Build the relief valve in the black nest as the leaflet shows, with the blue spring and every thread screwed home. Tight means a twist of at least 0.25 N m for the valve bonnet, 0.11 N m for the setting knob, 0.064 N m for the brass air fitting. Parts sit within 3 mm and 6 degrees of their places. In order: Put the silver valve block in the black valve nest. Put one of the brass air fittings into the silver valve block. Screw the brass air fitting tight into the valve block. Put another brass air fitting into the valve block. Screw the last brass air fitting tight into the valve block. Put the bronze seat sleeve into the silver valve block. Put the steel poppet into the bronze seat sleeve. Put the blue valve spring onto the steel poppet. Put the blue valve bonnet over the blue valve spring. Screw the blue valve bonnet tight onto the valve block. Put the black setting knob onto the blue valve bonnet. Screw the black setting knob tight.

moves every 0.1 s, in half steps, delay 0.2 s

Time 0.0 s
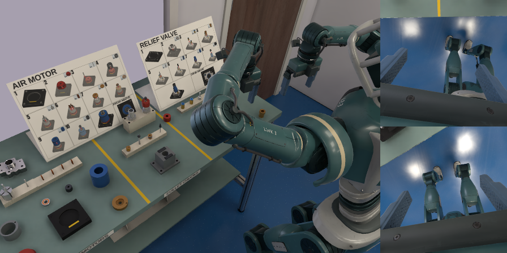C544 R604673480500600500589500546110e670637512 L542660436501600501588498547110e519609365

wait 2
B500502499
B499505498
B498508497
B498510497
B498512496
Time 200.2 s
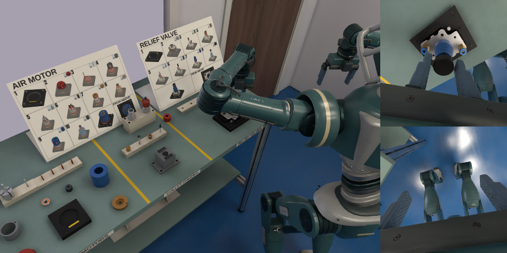C544 R655688513500600500599500511110e728652520 L555706499501600499600499490037e525647431

L500500502500452500500
L500500500500424500500
L500500500500402500500e498500500
L500500500500392500500
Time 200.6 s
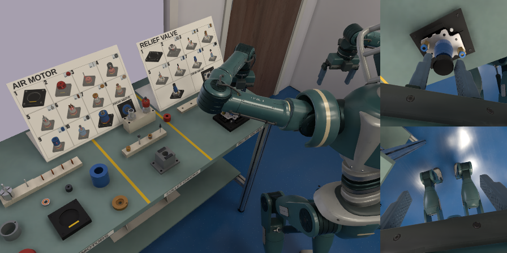C544 R655688513500600500599500511110e728652520 L555705499501600500597499523037e525646431

L500502500500388500500
L500500500500388500500
L500500498500388500500
L500500500500388502500
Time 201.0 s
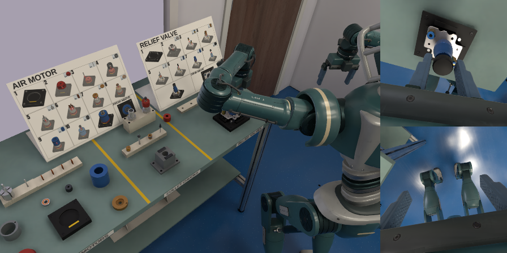C544 R655688513500600500599500511110e728651520 L556705499501600501550499586037e525645431

L502500500500388502500
L500498500500388500500e502494499
L500498500502388500500
L500500500500388500500
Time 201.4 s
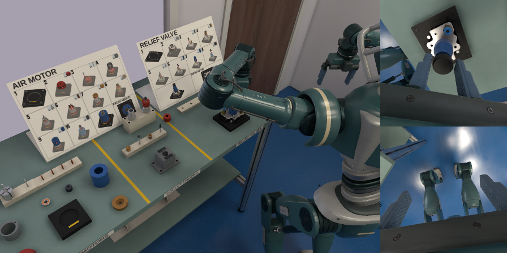C544 R655688513500600500599500511110e728651520 L556705499499600501471499596037e525642431

L500500500500390500500
L500500500500390502500
L500500500500390502500
L500500500500388500500e506486499
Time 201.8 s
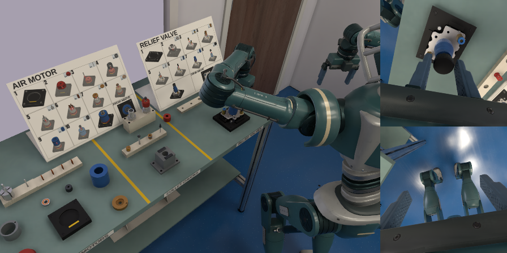C544 R655688513500600500599500511110e728651520 L556705499498600500410499544037e527639431

L500500500500390500500
L498500500500388500500
L500498500500390502500
L500498500500390502500
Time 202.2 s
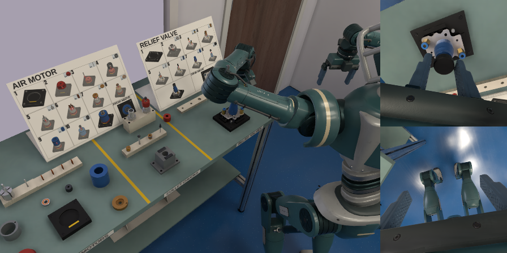C544 R655688513500600500599500511110e728652520 L556705499499600498407498463037e528635431

L500500500500390502500
L500500500500388500500
L500500500500388500500e512474501
L500500500500390500500
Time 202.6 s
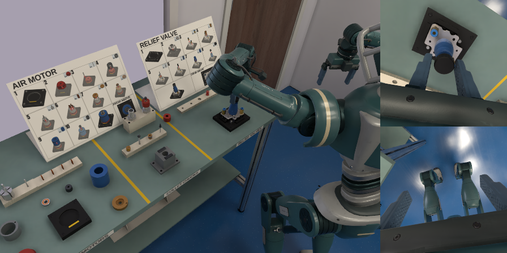C544 R655688513500600500599500511110e728652520 L556705500500600497464497407037e532628432

L500500500500390502500
L500500498500388502500
L500500498500392500500
L500500500500412500500
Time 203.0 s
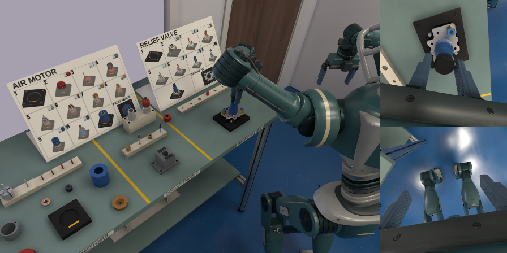C544 R655688513500600500599500511110e728651520 L556705499501600498544498410037e536620433

L500500502500436500500
L500500500500466500500
hold
hold
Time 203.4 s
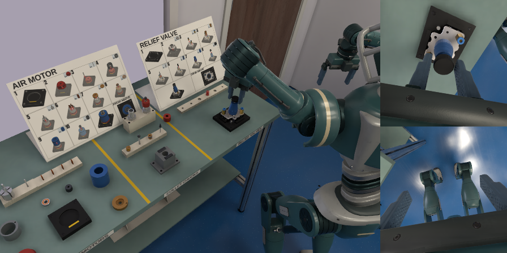C544 R655688513500600500599500511110e728651520 L555705499502600498580498440037e539616435

L500500500500500500500
hold
L500500500500500500496
hold
L500500500500500500496
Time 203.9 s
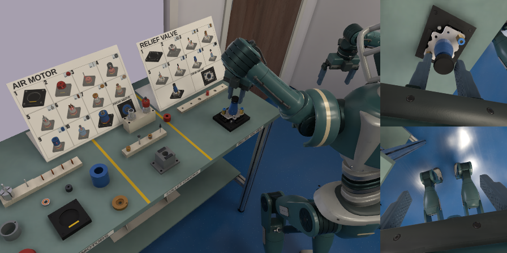C544 R655688513500600500599500511110e728651520 L555705499502600499581498442034e540615435

hold
L500500500500500500496
hold
L500500500500504500496
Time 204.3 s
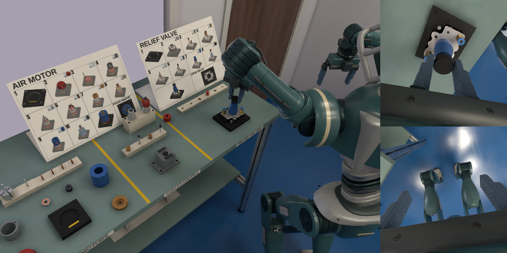C544 R655688513500600500599500511110e728651520 L555705499502600499581498442030e540615435

L500500500500522500505
L500500500500544500500
L500502500500572500500
L500502500500592500500
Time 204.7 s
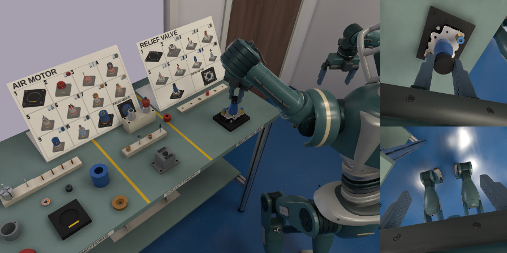C544 R655688513500600500599500511110e728651520 L555705499501600498571498429029e538617434

L500502500500602500500
L500502500500604498500
L500502500500604498500
L500502500500604500500
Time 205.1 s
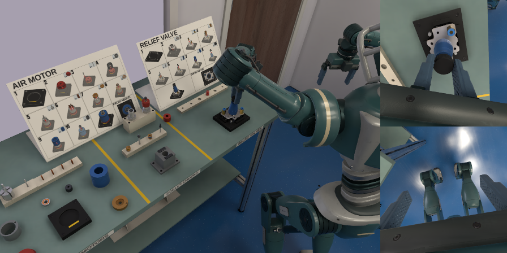C544 R655688513500600500599500511110e728651520 L556705499500600498507498400029e534624432

L500502500500604500500
L500502502500604498500
L500502502500604498500
L500502500500604500500
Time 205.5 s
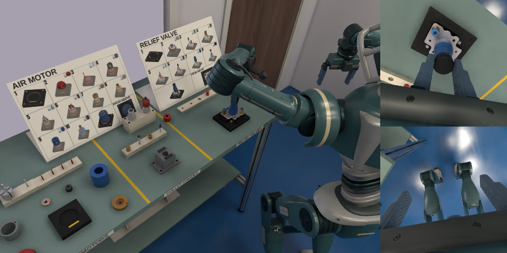C544 R655688513500600500599500511110e728651520 L556705499499600498436498424029e530631431

L500502500500604500500
L500502500500602498500
L500502500500602498500
L500502500500604500500
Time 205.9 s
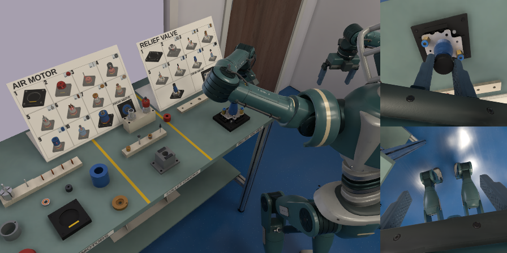C544 R655688513500600500599500511110e728651520 L556705499498600499401498490029e528636431

L500502500498604500500
L500502500499604498500
L500502500500604498500
L500502500500604498500
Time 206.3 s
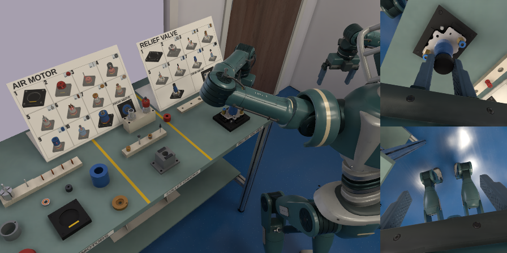C544 R655688513500600500599500511110e728651520 L556705499498600500422498562029e526640431

L500502500500602500500e495518503
L500502500500602500500
L500502500499604498500
L500502500498604500500
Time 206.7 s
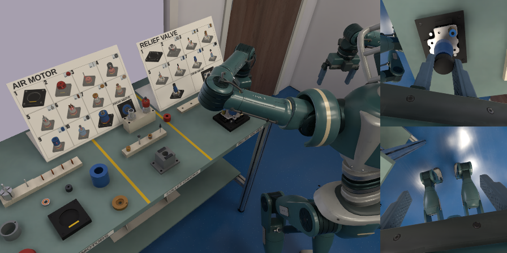C544 R655688513500600500599500511110e728651520 L556705499499600502486498599029e525644431

L500502500500604500500
L500502500500604500500
L500502500498604500500
L500502500498604500500
